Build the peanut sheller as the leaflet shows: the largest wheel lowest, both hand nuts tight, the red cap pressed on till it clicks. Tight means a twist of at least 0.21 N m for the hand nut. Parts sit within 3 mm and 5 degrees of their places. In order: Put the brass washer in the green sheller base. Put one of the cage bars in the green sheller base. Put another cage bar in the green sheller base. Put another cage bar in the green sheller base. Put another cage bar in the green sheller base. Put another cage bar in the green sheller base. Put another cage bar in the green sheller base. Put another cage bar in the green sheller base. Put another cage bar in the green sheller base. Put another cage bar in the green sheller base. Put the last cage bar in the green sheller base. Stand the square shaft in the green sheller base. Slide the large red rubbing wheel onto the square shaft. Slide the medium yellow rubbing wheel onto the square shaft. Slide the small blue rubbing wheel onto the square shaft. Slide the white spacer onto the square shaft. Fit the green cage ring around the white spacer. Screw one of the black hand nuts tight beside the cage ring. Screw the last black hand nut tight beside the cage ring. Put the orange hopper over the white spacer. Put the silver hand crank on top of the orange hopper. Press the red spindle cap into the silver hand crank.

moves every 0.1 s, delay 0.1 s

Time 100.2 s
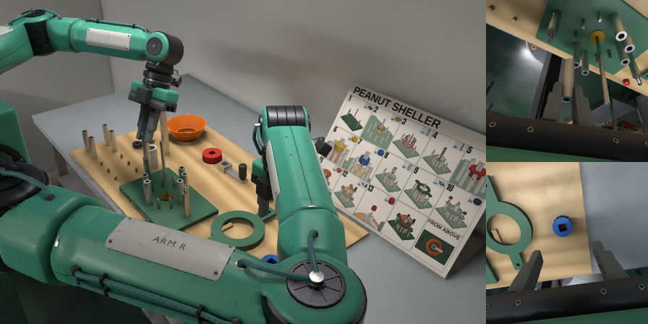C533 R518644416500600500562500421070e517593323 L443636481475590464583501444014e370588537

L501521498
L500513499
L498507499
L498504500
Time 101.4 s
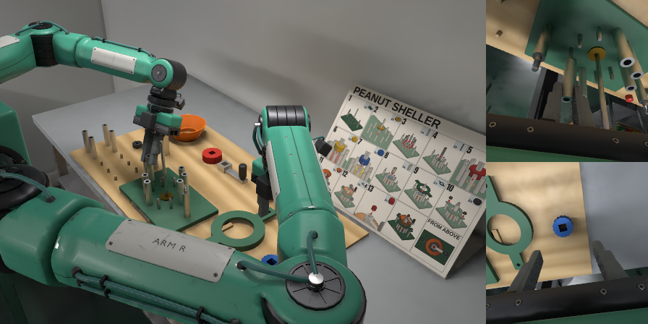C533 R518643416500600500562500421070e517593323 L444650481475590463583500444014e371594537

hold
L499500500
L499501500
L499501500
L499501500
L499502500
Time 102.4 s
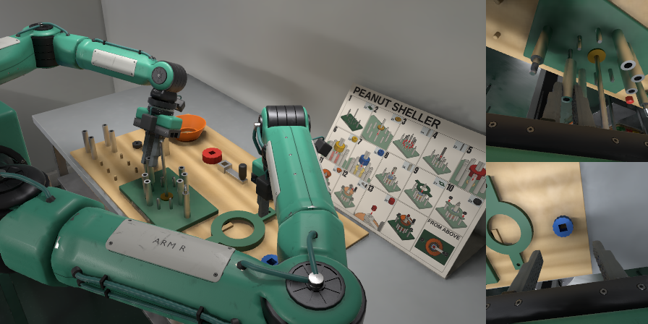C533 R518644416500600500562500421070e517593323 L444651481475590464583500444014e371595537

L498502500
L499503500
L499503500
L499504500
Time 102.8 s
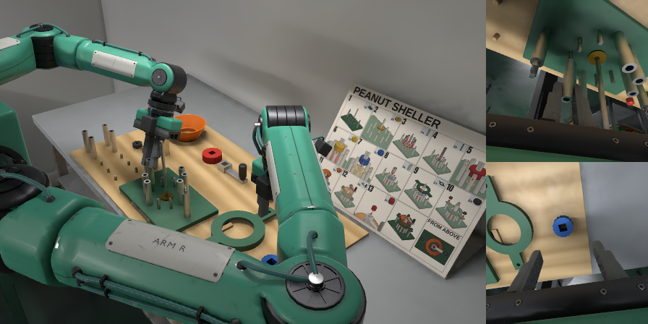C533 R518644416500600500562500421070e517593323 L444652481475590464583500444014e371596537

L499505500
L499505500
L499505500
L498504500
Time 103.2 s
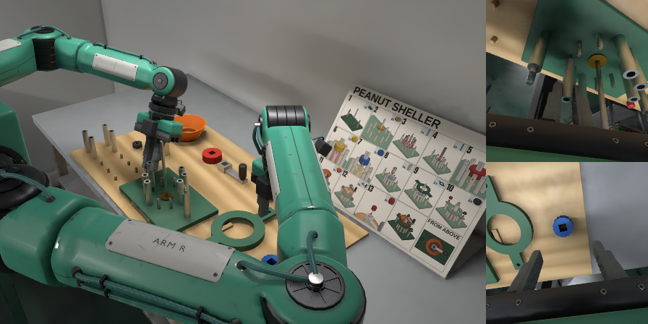C533 R518644416500600500562500421070e517593323 L444655481475590464583500444014e371597536

L498504500
L499505500
L499505500
hold
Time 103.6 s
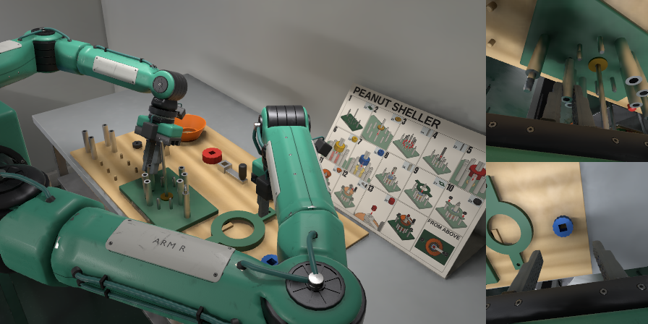C533 R518644416500600500562500421070e517593323 L444657481475590464583500444014e371599536

L498500499
L498500499
L499500500
hold
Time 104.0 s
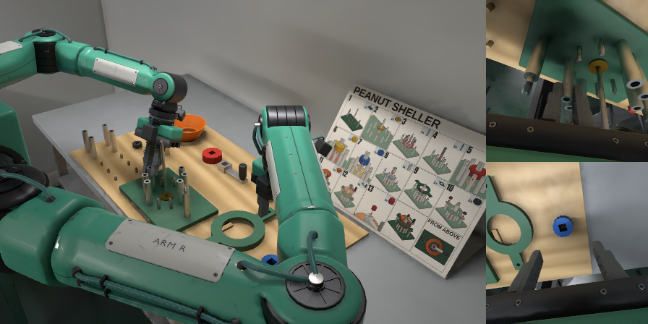C533 R518644416500600500562500421070e517593323 L444658481475590464583500444014e371599536

hold
hold
L498499500500500500514
L498499500500500500511
hold
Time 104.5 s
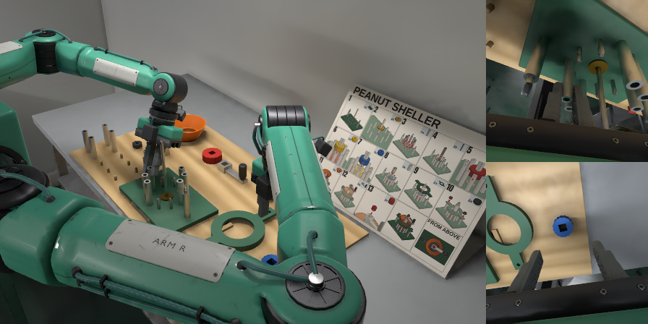C533 R518644416500600500562500421070e517593323 L444658481475590464583500444014e371599536

hold
L499494500
L499486500
L499475500
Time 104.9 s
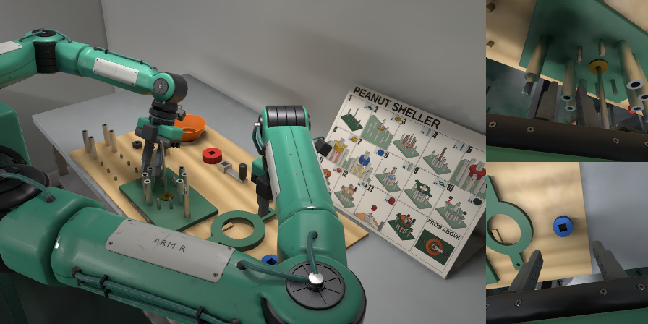C533 R518644416500600500562500421070e517593323 L444657481475590464583500444025e371599536

L500466501
L496465505500502499500e497481501
L488473512500504500500
L480483518500506500504
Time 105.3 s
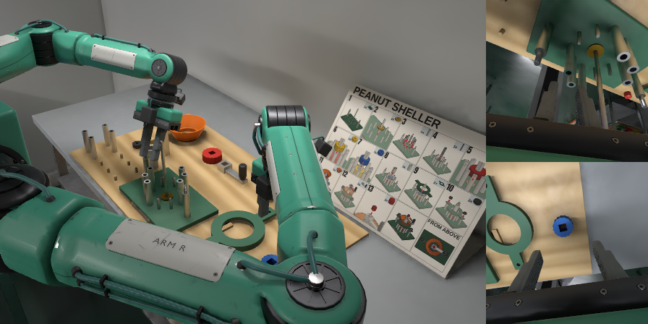C533 R518644416500600500562500421070e517593323 L444647481475590464583500444025e371592537

L473493523500509500500
L469498526500511500500
L468500527500511500500
L467500527500511500500e473498507
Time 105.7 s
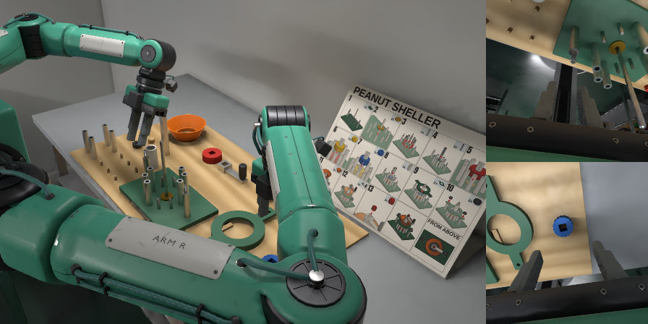C533 R518644416500600500562500421070e517593323 L433641491471590467575500434029e361590540

L467500527500512501500
L467499527500512501500
L467499528500511500500e473496504
L467499529500511500500e473490503
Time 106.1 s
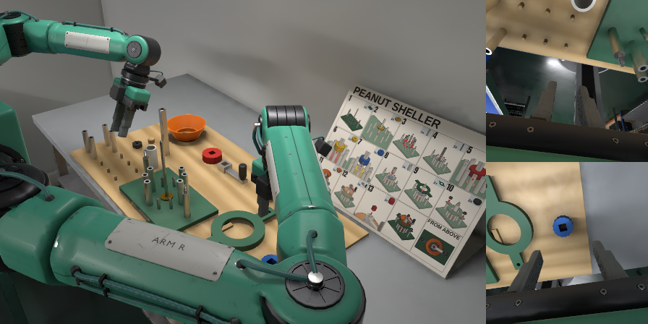C533 R518643416500600500562500421070e517593322 L420641503466590472563500422029e349590543

L467499528500511500500e472484502
L467499527501511500505e472483501
L467501528501511500500e473483499
L468503526500511501500e475486498
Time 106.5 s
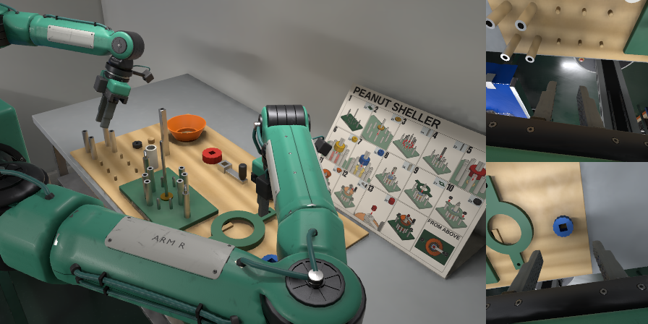C533 R518643416500600500562500421070e517593323 L406641515462590478549500413034e336584544

L471505523500511500500
L478513517500509500500
L486524510
L494529504501501500503
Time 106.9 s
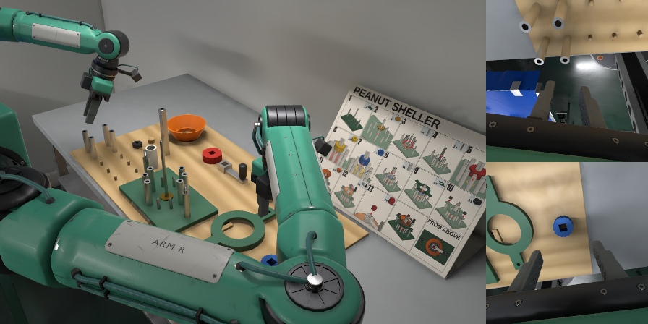C533 R518643416500600500562500421070e517594323 L395644525459590484535499406034e325582544

L498525500501500500500
L500517498500500500496
L499510498
L499507499
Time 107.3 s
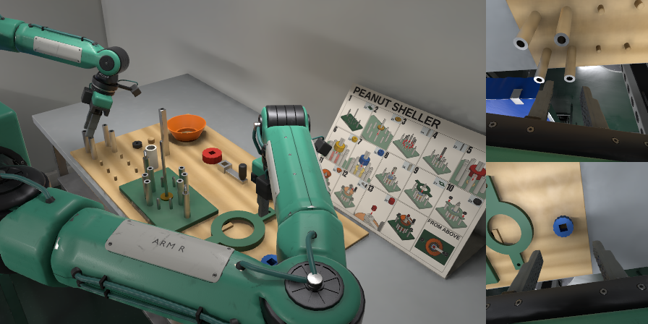C533 R518643416500600500562500421070e517594323 L393654526459590485534500406037e325587544

L499507500
L499507501e504500500
L499507500
L499506499500500500496
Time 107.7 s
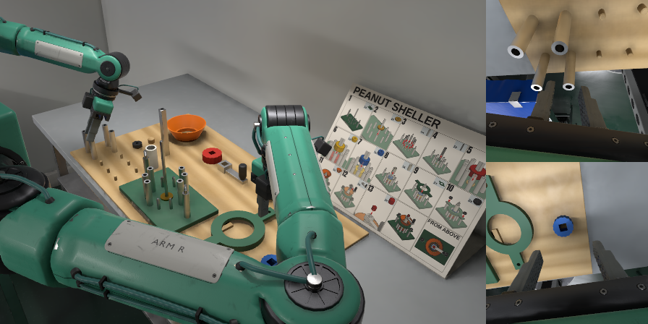C533 R518643416500600500562500421070e517594323 L393658526459590485534500406033e325588544

L499505499
L499504500
L498504500
L498504499
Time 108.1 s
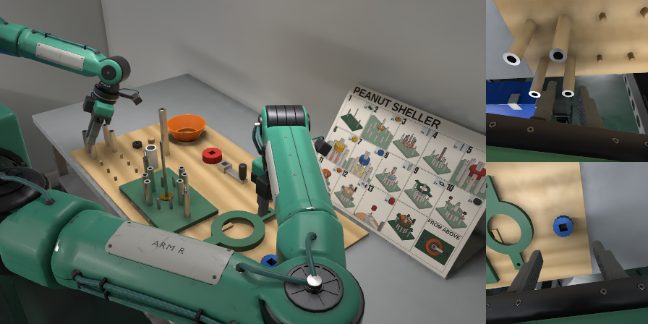C533 R518643416500600500562500421070e517594323 L393661526459590485534500406029e326589545

L499504499
L500503499501500500503
hold
L499499500500500500496
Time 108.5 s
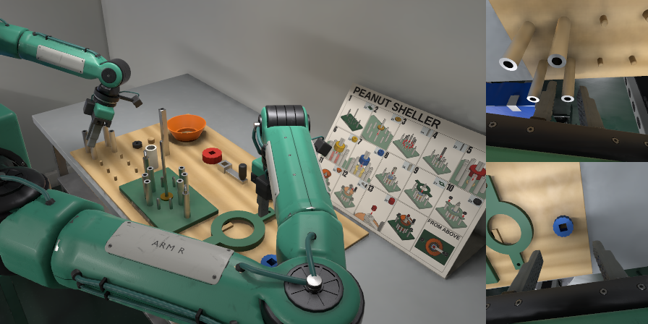C533 R518643416500600500562500421070e517594323 L393663526459590485534500406032e326590545

hold
L499499500500500500496
hold
L499500499500500500496
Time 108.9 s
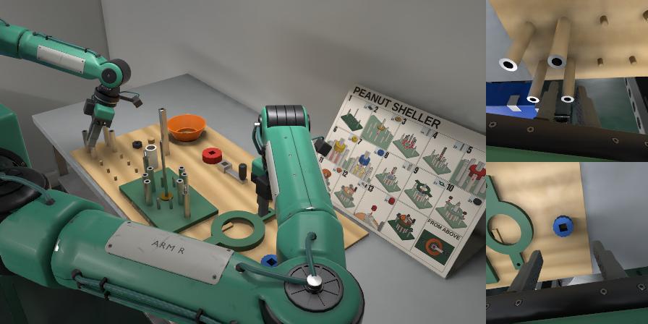C533 R518643416500600500562500421070e517594323 L393663526459590485534500406024e326590545

hold
L499499500500500499496
L499499500
L499499500500500500496
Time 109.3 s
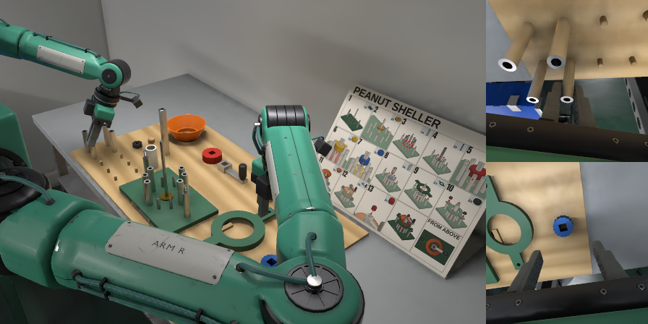C533 R518643416500600500562500421070e517594323 L393663526459590485534500406016e326590545

hold
L499499500500500500496
hold
hold
L499491500
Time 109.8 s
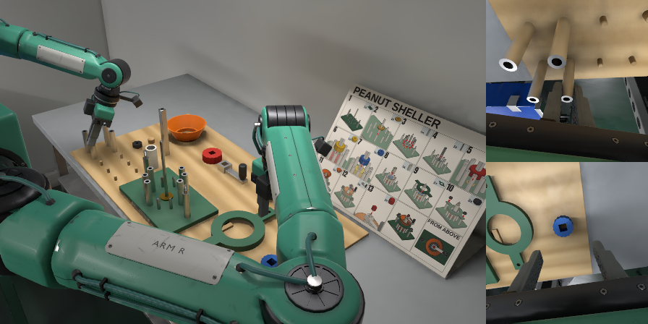C533 R518643416500600500562500421070e517594323 L393663526459590485534500406014e326590545

L499482500
L499472499
L500465499
L501461499
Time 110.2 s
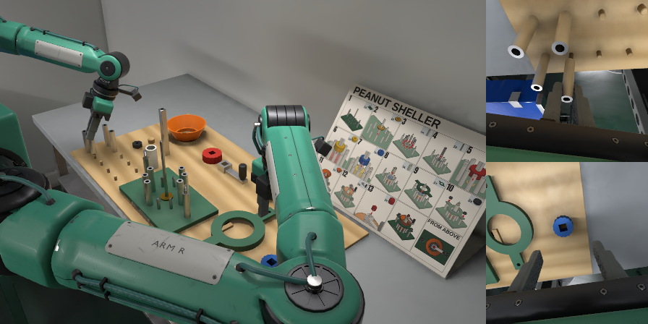C533 R518643416500600500562500421070e517594323 L393656526459590485534500406014e325587544

L501460500e501480498
L501462498e503472496
L502466495e505473496
L507474488
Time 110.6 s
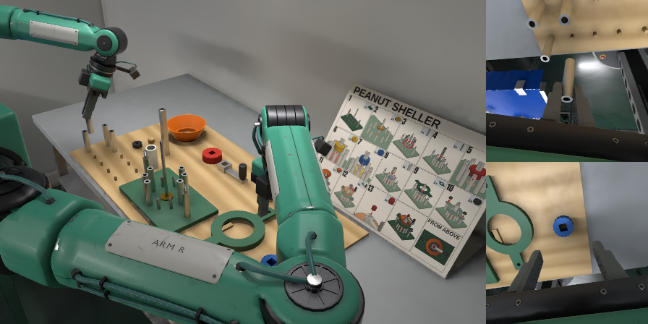C533 R518643416500600500562500421070e517594323 L394640526459590485534500406014e324578543

L512481482e517481497
L518490475e526479495
L522495471
L523498468
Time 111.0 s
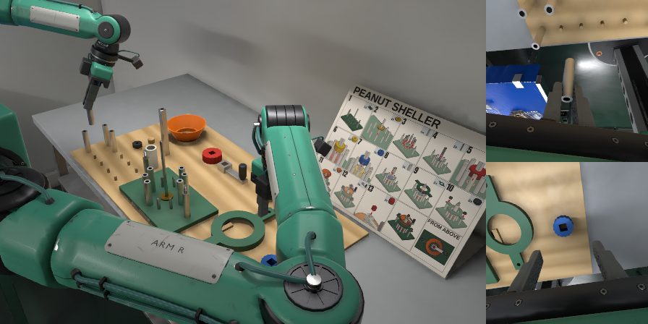C533 R518643416500600500562500421070e517594323 L399631519459590485534500406014e331569542

L523498468e532494497
L522500470
L522501471
L521501470
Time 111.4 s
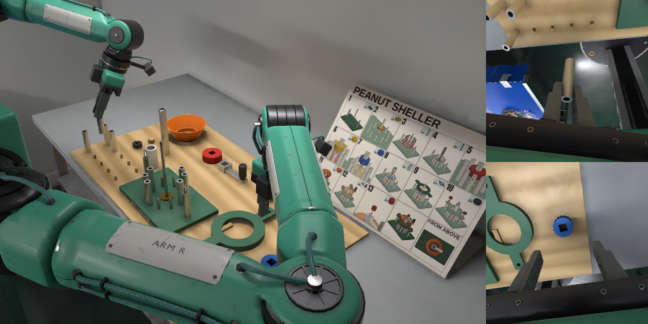C533 R518643416500600500562500421070e517594323 L410631506459590485534500406014e344566540

L521500469
L521500469e533496491
L522500469
L523500470
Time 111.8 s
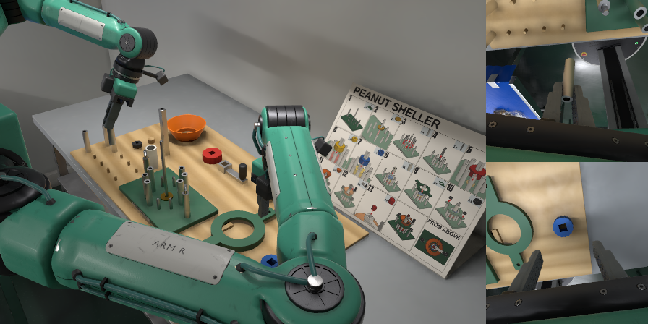C533 R518643416500600500562500421070e517594323 L419631492458590485534500406014e358565537

L522499472
L521499473
L521501473e531499485
L521500471
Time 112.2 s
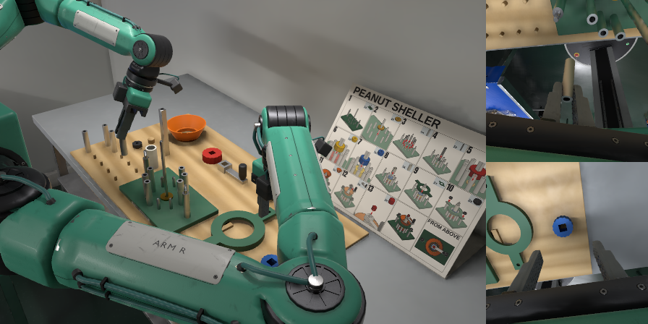C533 R518644416500600500562500421070e517594323 L428631481459590485534500406014e371565532

L521498470
L522499472
L523499476
L527499484e527502481
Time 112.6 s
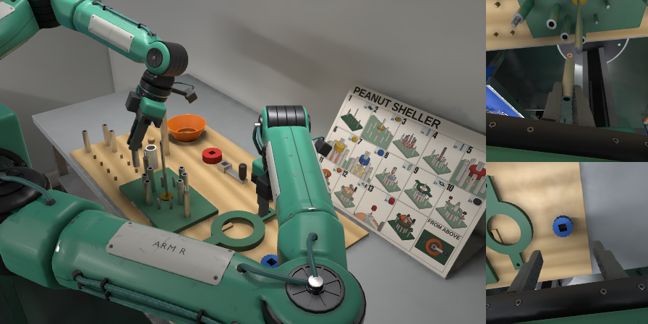C533 R518643416500600500562500421070e517594323 L439631468459590485534500406014e384565524

L530499492
L528504497
L523512501
L514523501
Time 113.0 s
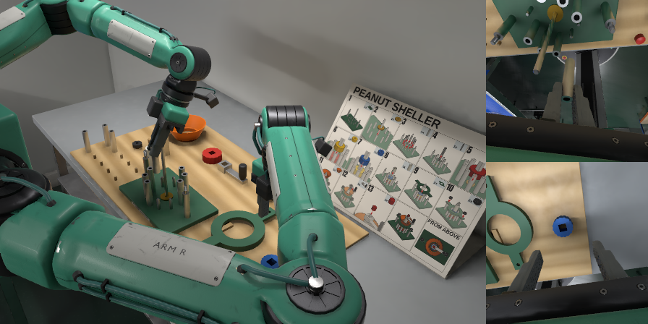C533 R518644416500600500562500421070e517594323 L452632463459590485534500406014e395567517

L506529500
L501527499e507514498
L500520500
L500512500
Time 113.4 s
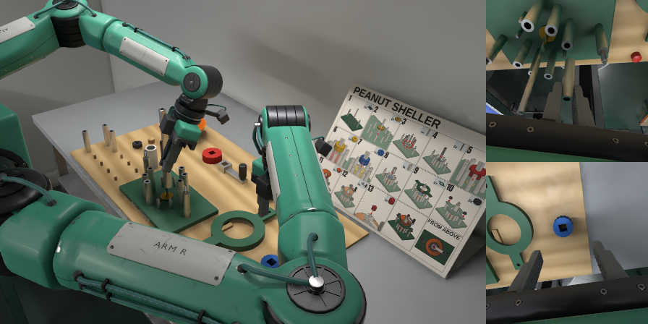C533 R518643416500600500562500421070e517594323 L457643463459590485534500406014e399573515

L499507500
L499504500
L499503500
L498503500
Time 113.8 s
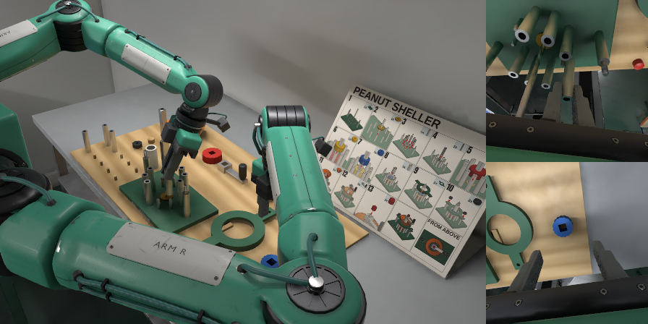C533 R518644416500600500562500421070e517594323 L457647463459590485534500406014e400576515

L498503501
L498504501
L499504501
hold
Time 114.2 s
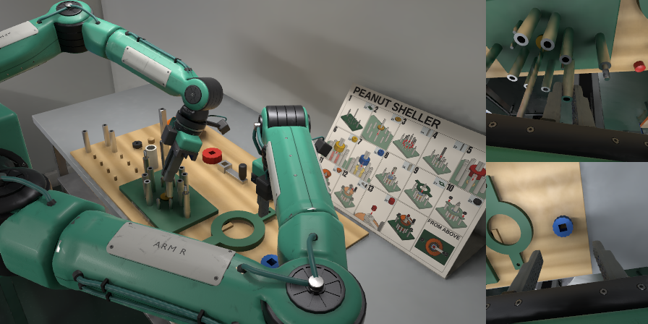C533 R518644416500600500562500421070e517594323 L457649463459590485534500406014e400577515

hold
hold
L498499499
L498500499
L498501499
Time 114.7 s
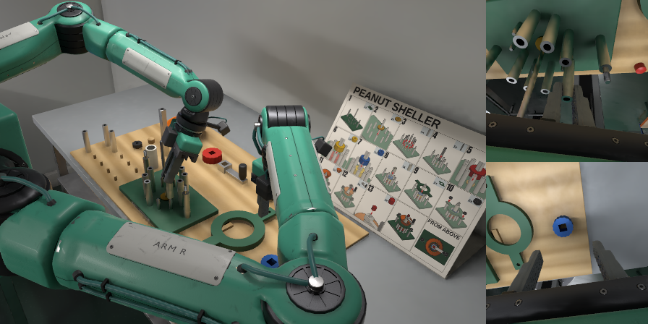C533 R518644416500600500562500421070e517594323 L457650463459590485534500406014e400577515

L498502499
hold
L498501499
L498501499
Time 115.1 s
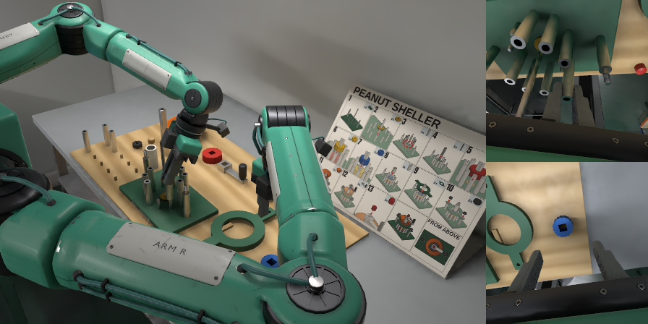C533 R518644416500600500562500421070e517594323 L457651463459590485534500406014e400578515

L498501500
L499502500
L499502500
L499503500
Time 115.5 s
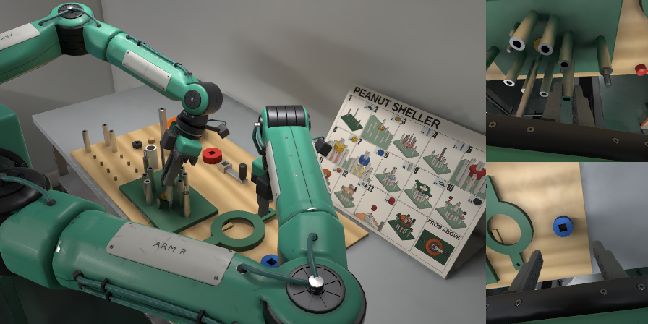C533 R518644416500600500562500421070e517594323 L457652463459590485534500406014e400578515

L498503500
L498504500
L498504499
L498505499
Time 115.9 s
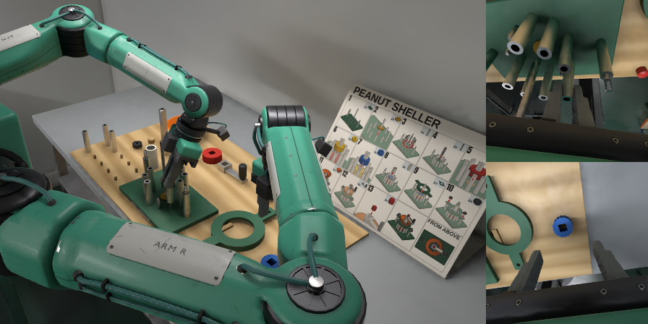C533 R518644416500600500562500421070e517594323 L457653463459590485534500406014e401579516

L498505500
L498505500e503502498
L498505500
L498504500
